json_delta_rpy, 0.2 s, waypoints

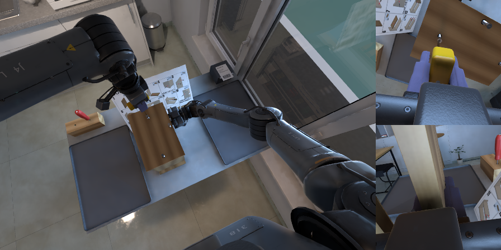R 505 11 221, 0 100 1, 100 0 0, 20. L 508 28 451, 0 0 -100, -97 -25 0, 26. Base. Camera 209 -21 963, 30 -13 -94, -40 -92 0

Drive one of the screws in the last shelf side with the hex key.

{"right": {"position": {"x": -0.5, "y": 0.5, "z": -0.1}, "rotation": {"roll": -0.4, "pitch": 0.2, "yaw": 0.2}, "grip": 0.00}, "left": {"position": {"x": -0.7, "y": 1.6, "z": 0.8}, "rotation": {"roll": -0.2, "pitch": 0.1, "yaw": 26.5}, "grip": 0.00}, "base": {"forward": -0.1, "left": 0.0, "turn_left": 0.0}}
